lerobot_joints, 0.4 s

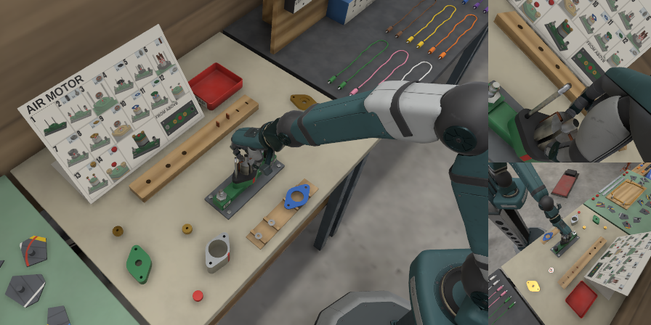R joints 43 25 111 5 -3, 488 -375 106, 0 -4 -100, 76 -65 3, 22, tips 16 20 124, 15 70 125, 7 44 68. Torso joints 630. Base. Camera 514 238 964, -2 -58 -82, -100 3 0
{"j1.pos": 42.6, "j2.pos": 25.4, "j3.pos": 111.3, "j4.pos": 4.7, "j5.pos": -2.7, "grip.pos": 23, "thumb_x.pos": 15.9, "thumb_y.pos": 19.7, "thumb_z.pos": 124.4, "index_x.pos": 15.2, "index_y.pos": 69.7, "index_z.pos": 125.5, "middle_x.pos": 6.7, "middle_y.pos": 44.1, "middle_z.pos": 67.8, "t1.pos": 629.7, "forward.pos": 0.0, "left.pos": 0.0, "turn_left.pos": 0.0}

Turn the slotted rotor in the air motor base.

{"j1.pos": 40.9, "j2.pos": 24.8, "j3.pos": 113.5, "j4.pos": -0.1, "j5.pos": -27.3, "grip.pos": 7, "thumb_x.pos": 15.4, "thumb_y.pos": 26.1, "thumb_z.pos": 123.3, "index_x.pos": 16.1, "index_y.pos": 62.6, "index_z.pos": 124.0, "middle_x.pos": 6.7, "middle_y.pos": 44.1, "middle_z.pos": 65.1, "t1.pos": 629.6, "forward.pos": 0.0, "left.pos": 0.0, "turn_left.pos": 0.0}
